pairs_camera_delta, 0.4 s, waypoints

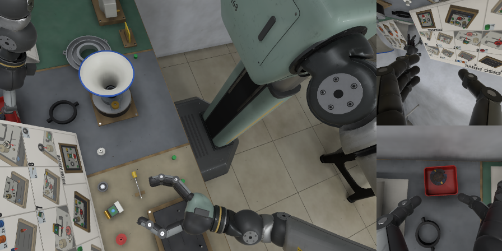R -494 -77 632, -61 47 63, -45 -87 22, 64, tips 0 -41 140, 23 99 132, 0 40 141, -23 95 136. L -88 177 558, -97 -25 1, -23 88 -41, 71, tips 0 45 145, 23 -43 147, 0 -44 147, -23 -44 147. Base. Camera 766, 20 -34 -92

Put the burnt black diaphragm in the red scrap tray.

R: position x=+55 y=-33 z=-23 rotation rx=+0.2 ry=+0.3 rz=+0.0 grip=+9 thumb thumb_x=+0 thumb_y=-6 thumb_z=+5 index index_x=+0 index_y=+4 index_z=-3 middle middle_x=+0 middle_y=+6 middle_z=+5 ring ring_x=+0 ring_y=+8 ring_z=-7 | L: position x=+0 y=+0 z=+0 rotation rx=+0.0 ry=+0.1 rz=-0.1 grip=+1 thumb thumb_x=+0 thumb_y=+0 thumb_z=+0 index index_x=+0 index_y=+0 index_z=+0 middle middle_x=+0 middle_y=+0 middle_z=+0 ring ring_x=+0 ring_y=+0 ring_z=+0 | base forward=+0 left=+0 turn_left=+0.0
